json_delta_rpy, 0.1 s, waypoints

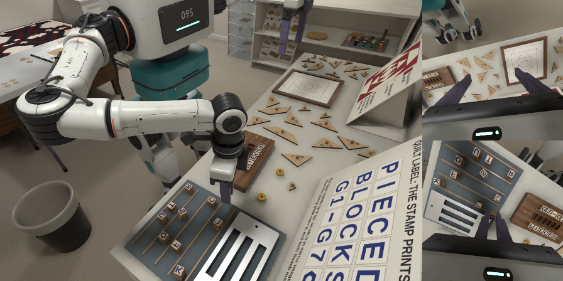R 478 -248 867, 0 0 -100, -41 91 0, 18. L 339 340 1037, 0 0 -100, 0 100 0, 128. Base. Camera 691 -540 1387, -49 56 -67, 77 63 -4

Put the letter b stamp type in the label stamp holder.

{"right": {"position": {"x": -3.1, "y": 7.2, "z": -1.0}, "rotation": {"roll": 0.0, "pitch": 0.0, "yaw": -9.0}, "grip": 0.08}, "left": {"position": {"x": 0.2, "y": -0.3, "z": 0.4}}, "base": {"forward": -0.8, "left": 0.0, "turn_left": 0.0}}
